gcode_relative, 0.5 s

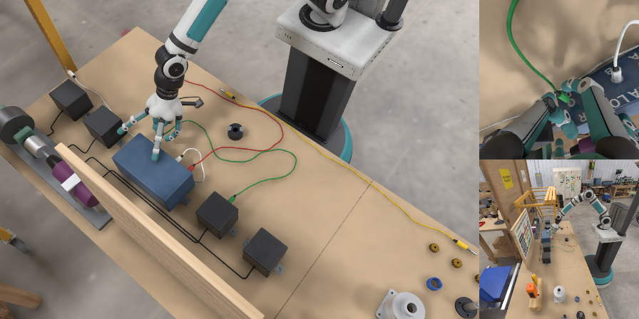R 681 -147 45, 38 0 -93, 93 0 38, 158, tips 0 28 98, 19 -6 146, 69 95 129, -69 95 130, -15 -5 146. Base. Camera 1014 408 1008, -38 -29 -88, -63 78 1

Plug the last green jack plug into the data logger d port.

G91 G1 X-5.8 Y0.2 Z-1.1 A0.0 B0.0 C0.0 S156.0
M100 (thumb) 0.0 0.1 -0.7
M100 (middle) -0.1 -2.4 0.3
